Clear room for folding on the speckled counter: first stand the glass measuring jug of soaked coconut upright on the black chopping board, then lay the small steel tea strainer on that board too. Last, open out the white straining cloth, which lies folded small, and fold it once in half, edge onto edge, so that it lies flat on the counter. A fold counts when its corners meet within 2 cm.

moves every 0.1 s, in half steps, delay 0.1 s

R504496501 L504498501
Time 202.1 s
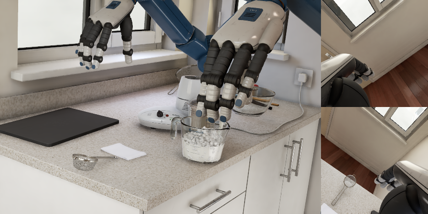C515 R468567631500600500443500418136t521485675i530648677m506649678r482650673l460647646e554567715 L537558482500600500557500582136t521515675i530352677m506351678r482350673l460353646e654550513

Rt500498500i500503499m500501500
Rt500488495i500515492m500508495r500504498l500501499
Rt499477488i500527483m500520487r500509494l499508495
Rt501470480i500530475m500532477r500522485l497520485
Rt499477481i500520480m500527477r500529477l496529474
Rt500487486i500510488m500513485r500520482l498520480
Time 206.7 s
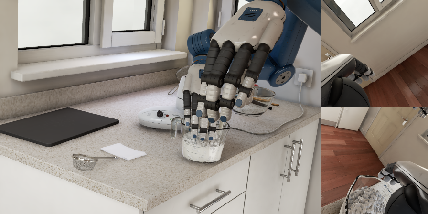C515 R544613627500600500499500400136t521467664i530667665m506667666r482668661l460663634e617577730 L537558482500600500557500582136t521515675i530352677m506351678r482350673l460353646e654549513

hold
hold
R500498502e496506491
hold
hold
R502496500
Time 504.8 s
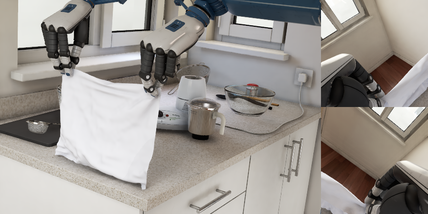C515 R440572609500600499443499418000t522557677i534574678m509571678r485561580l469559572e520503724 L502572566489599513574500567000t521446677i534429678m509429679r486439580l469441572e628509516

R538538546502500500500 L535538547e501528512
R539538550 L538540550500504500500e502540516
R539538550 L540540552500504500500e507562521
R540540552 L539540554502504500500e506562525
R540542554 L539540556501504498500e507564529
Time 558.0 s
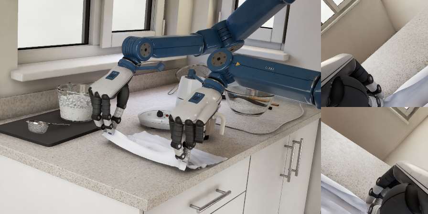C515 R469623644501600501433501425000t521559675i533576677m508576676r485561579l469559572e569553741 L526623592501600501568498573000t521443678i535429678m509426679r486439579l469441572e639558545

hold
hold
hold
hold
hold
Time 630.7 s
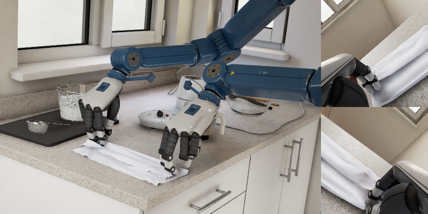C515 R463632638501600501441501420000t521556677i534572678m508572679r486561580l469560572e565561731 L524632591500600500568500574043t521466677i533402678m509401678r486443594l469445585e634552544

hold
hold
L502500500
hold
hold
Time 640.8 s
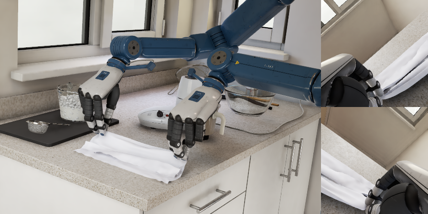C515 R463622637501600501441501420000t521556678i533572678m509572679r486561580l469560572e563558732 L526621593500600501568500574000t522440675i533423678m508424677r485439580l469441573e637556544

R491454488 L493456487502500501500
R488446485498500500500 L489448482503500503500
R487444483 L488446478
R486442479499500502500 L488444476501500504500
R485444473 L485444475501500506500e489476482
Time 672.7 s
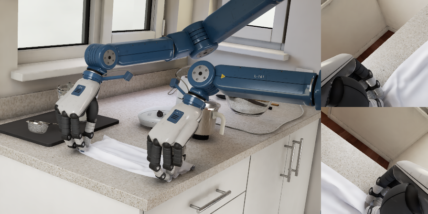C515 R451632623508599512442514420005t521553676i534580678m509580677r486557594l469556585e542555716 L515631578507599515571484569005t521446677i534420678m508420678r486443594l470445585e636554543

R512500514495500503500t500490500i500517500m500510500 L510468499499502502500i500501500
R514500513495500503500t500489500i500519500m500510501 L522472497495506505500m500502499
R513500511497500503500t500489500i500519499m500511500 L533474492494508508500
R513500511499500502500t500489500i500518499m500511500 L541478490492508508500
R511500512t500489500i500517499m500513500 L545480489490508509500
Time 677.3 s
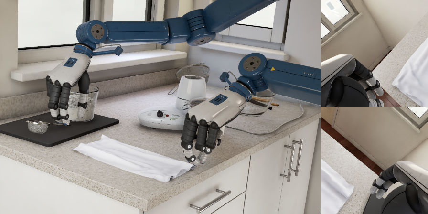C515 R438615640503600505451506413062t521525676i534608678m509608678r486557594l469556585e540544725 L534617572490599500583509556005t521447677i534420678m509420678r486443594l470445585e657556519

L552508454500530500500t500511500i500489500m500489500e559476433
L550518452502532501500t500511500i500490500m500490500e560476437
L539526459502532501500t500511500i500490500m500490500
L530534464502532500500t500510500i500490500m500490500
L525540467502534500500t500511500i500489500m500489500
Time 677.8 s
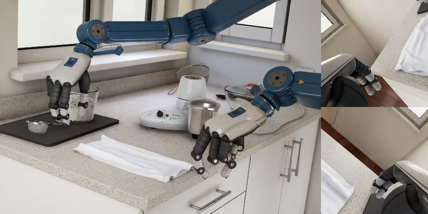C515 R439614640503600505450506413062t521525676i534608678m509608678r486557594l469556585e540544725 L546623560490599502595509530042t521465677i534402678m509402678r486443594l470445585e672551503

L523542467502534500500
L523542469502532501500
L519534470502526501500e512470474
L516524475502520501500
L511512487502512501500
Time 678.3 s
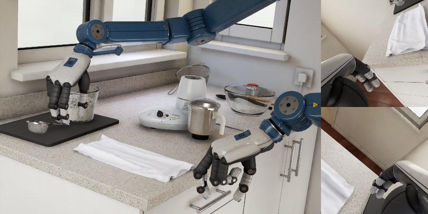C515 R439614640503600505450506413062t521525676i534608678m509608678r486557594l469556585e540544725 L551634552491600505600509502060t521474677i534393678m509393678r486443594l470445585e679544494

hold
L504498501
hold
R507494502t500498500i500502500m500502500
R520488507500502500500t500495500i500505500m500506500
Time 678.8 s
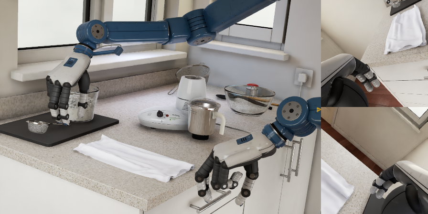C515 R439614640503600505450506413062t521525676i534608678m509608678r486557594l469556585e540544725 L552635551491599506600509499060t521474677i534393678m509393678r486443594l470445585e680542493

R539482515t500492500i500508500m500509500 L502498501
R560476524500504500500t500490500i500510500m500510500
R571472529500504500500t500491500i500508500m500508500
R576470530500504500500i500505500
R571472527500504498500
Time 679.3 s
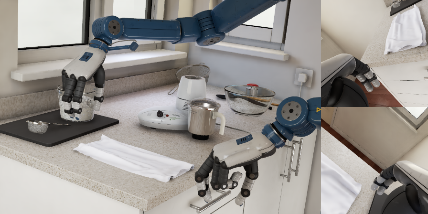C515 R451609645501600504448504415087t521512676i534621678m509621678r486557594l469556585e550545734 L552635551491599506600509499060t521474677i534393678m509393678r486443594l470445585e680542493

R557478521
R540484512501502496500
R522490507
hold
hold
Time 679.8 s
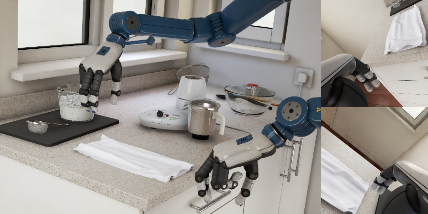C515 R462605649502600504446504416090t521511676i534622678m509622678r486557594l469556585e561546741 L552635551491599506600509499060t521474677i534393678m509393678r486443594l470445585e680542493

hold
hold
hold
L504498501
hold
L504498501
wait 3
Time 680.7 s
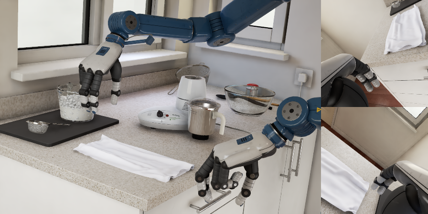C515 R462605649503600504446505416090t521511676i534622678m509622678r486557594l469556585e560546741 L552635551491599506600509499060t521474677i534393678m509393678r486443594l470445585e680542493

R498512486500498500500t500505500i500496500m500496500
R490530469500496500500t500508500i500493500m500493500
R481546451500494502500t500506500i500490500m500490500
R479556441499494502500t500504500i500495500m500495500
R480560437499494502500t500504500i500496500m500495500
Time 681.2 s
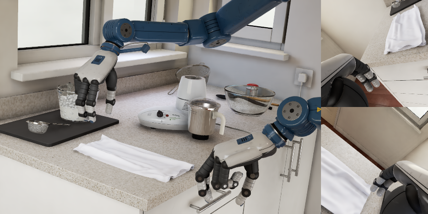C515 R459613641503600505449506414074t521518676i534613678m509613678r486557594l469556585e555547737 L552635551491599506600509499060t521474677i534393678m509393678r486443594l470445585e680542493

R481556443499494502500
R488544462t501500500i500499500m500499500
R497538480t500506500i500496500m500497499r500500499l501500499
R502532493t500501500i500499500m500500499r500500501l501500500
R504528499t500502500i500499500m500499500r500500501
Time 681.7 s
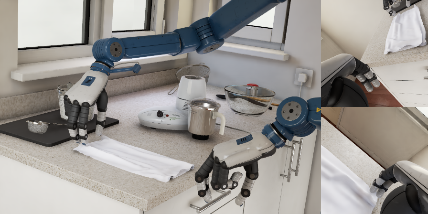C515 R455627631504600505452506413064t522523677i534609678m509609677r486557593l470556584e548552726 L552635551491599506600509499060t521474677i534393678m509393678r486443594l470445585e680542493

R504522501t500499500i500501500m500501501
R502514500
R502506500
Rm500501500
Ri500501500
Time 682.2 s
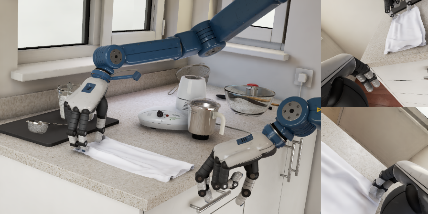C515 R455632630502600504451505413065t521523677i534609678m509609678r486557594l470556585e549554725 L552635551491599506600509499060t521474677i534393678m509393678r486443594l470445585e680542493

hold
Rm500501500
Ri500502500
L502498500
Rm500501500
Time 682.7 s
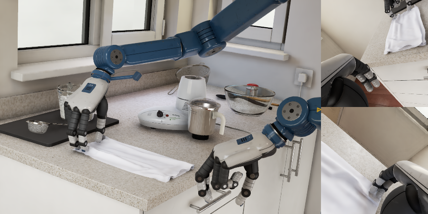C515 R455632630502600504451504413065t521523677i534610678m509610678r486557594l470556585e549554725 L552635551491599506600509499060t521474677i534393678m509393678r486443594l470445585e680542493

hold
hold
hold
hold
hold
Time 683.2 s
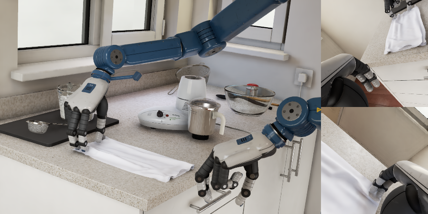C515 R455632630502600504451504413066t521523677i534610678m509610678r486557594l470556585e549554725 L552635551491599506600509499060t521474677i534393678m509393678r486443594l470445585e680542493

hold
Ri500502501m500501501
hold
R503500503t500498500i500504501m500503501
R506502507500498500500t500494500i500508500m499507500
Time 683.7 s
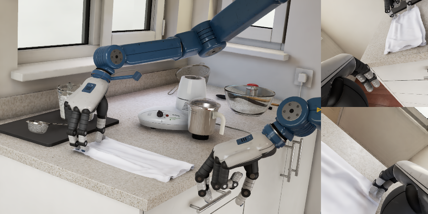C515 R455632631502600504451504413066t521523677i534610678m509611678r486557594l470556585e550554725 L552635551491599506600509499060t521474677i534393678m509393678r486443594l470445585e680542493

R507502511498500500500t500491500i500512500m499512500
R509502512498500500500t500489500i500516499m500515499
R509502512t500489500i500516499m500517499
R509500512t500489500i500514499m500517499
R509500510500500500500t500489500i500506500m500517499
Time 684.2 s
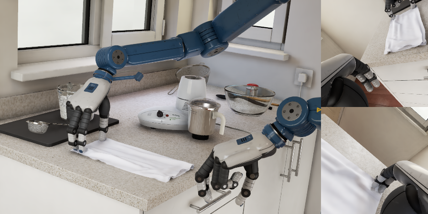C515 R456632633501600502452502412101t521508677i534631678m509630677r486557594l470556585e552555727 L552635551491599506600509499060t521474677i534393678m509393678r486443594l470445585e680542493

R509500510t500489500i500504500m500516499
R511498512t500490500i500505500m500514499
R511498512t500490500i500506501m500513500
R509498512i500505500 L502498501
R509496512500500500500i500503500m500500501
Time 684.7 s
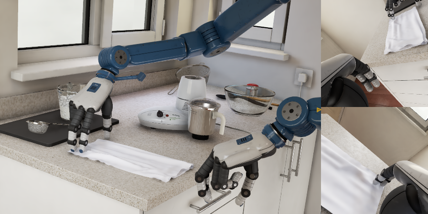C515 R458632636501600502452502412136t521490677i534642678m509654676r486557594l470556585e554554729 L552635551491599506600509499060t521474677i534393678m509393678r486443594l470445585e680542493

R509498512m500492501
R509498510m500490501
R508498508m500491501
R505498505m500493501
hold
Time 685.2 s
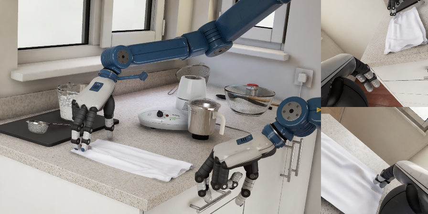C515 R459632638501600501452501412135t521489677i534645678m509646677r486557594l470556585e556554731 L552635551491599506600509499060t521474677i534393678m509393678r486443594l470445585e680542493

Rm501496501
hold
hold
Rm500499501
hold
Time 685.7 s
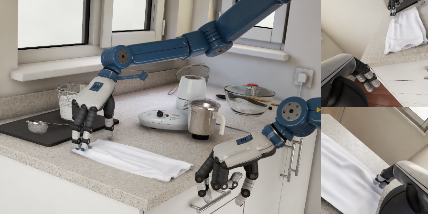C515 R459632638501600501452501412133t521489677i534645678m509643678r486557594l470556585e557554731 L552635551491599506600509499060t521474677i534393678m509393678r486443594l470445585e680542493

hold
hold
hold
Rm499500500
hold
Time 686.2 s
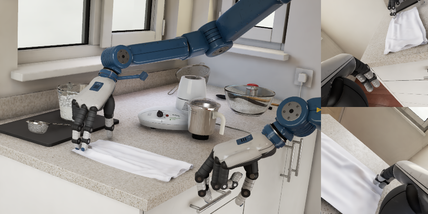C515 R459632638501600501452501412134t521489677i534645678m509643678r486557594l470556585e557554731 L552635551491599506600509499060t521474677i534393678m509393678r486443594l470445585e680542493

hold
hold
hold
Rm500501500
hold
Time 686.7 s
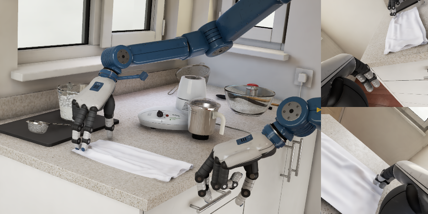C515 R459632638501600501452501412134t521489677i534645678m509643678r486557594l470556585e557554731 L552635551491599506600509499060t521474677i534393678m509393678r486443594l470445585e680542493

hold
hold
hold
R502492501
R502484500
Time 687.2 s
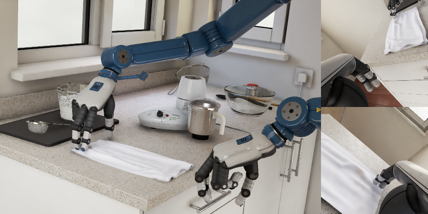C515 R459632638501600501452501412134t521489677i534645678m509644678r486557594l470556585e557554731 L552635551491599506600509499060t521474677i534393678m509393678r486443594l470445585e680542493

R500474500
R500466502
R495460503
R484454502
R463452507502500500500
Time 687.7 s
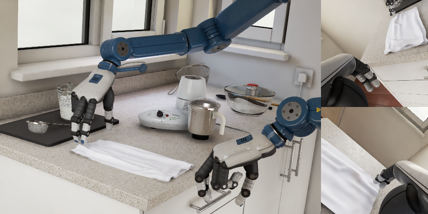C515 R458625639501600501452502412134t521489677i534645678m509644678r486557594l470556585e555552733 L552635551491599506600509499060t521474677i534393678m509393678r486443594l470445585e680542493

R445456512504500499500
R437458512503500497500
R437460514
R450464513502500500500
R467472508
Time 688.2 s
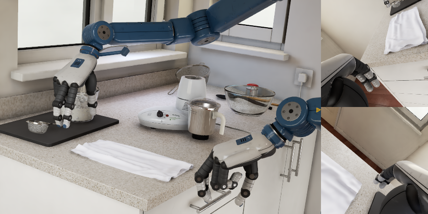C515 R442614642503600504452505412134t521489677i534645678m509644678r486557594l470556585e544545729 L552635551491599506600509499060t521474677i534393678m509393678r486443594l470445585e680542493

R486482503
R499492502
hold
hold
R504482501
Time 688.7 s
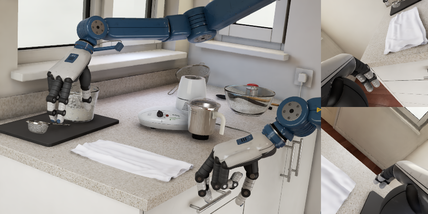C515 R439612643503600504452505412134t521489677i534645678m509644678r486557594l470556585e541542728 L552635551491599506600509499060t521474677i534393678m509393678r486443594l470445585e680543493

R506462500
R509440502
R511430501502500500500
R509426502
R508432500
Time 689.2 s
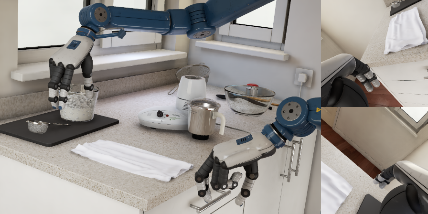C515 R440599643502600505452505412134t521489677i534645678m509644678r486557594l470556585e541539730 L552635551491599506600509499060t521474677i534393678m509393678r486443594l470445585e680542493

R506446500
R506462500
R504480501
hold
hold
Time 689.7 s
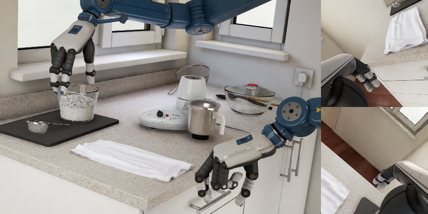C515 R441589643502600505452505412134t521489677i534645678m509644678r486557594l470556585e540536732 L552635551491599506600509499060t521474677i534393678m509393678r486443594l470445585e680542493

R504496501
hold
hold
hold
hold
hold
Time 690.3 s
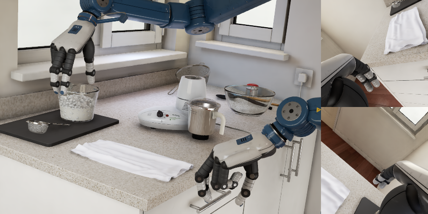C515 R441589643503600505452506412134t521489677i534645678m509644678r486557594l470556585e540535732 L552635551491599506600509499060t521474677i534393678m509393678r486443594l470445585e680543493

hold
hold
hold
hold
hold
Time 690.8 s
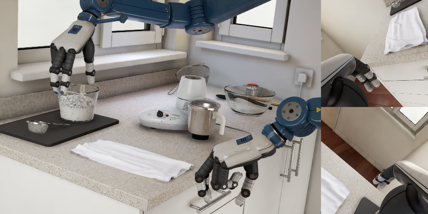C515 R441589643503600505452506412134t521489677i534645678m509644678r486557594l470556585e539535732 L552635551491599506600509499060t521474677i534393678m509393678r486443594l470445585e680543493

hold
hold
hold
hold
hold
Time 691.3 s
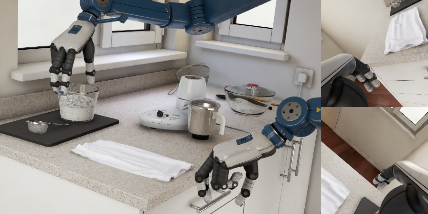C515 R441589643503600505452506412134t521489677i534645678m509644678r486557594l470556585e539535732 L552635551491599506600509499060t521474677i534393678m509393678r486443594l470445585e680543493

done
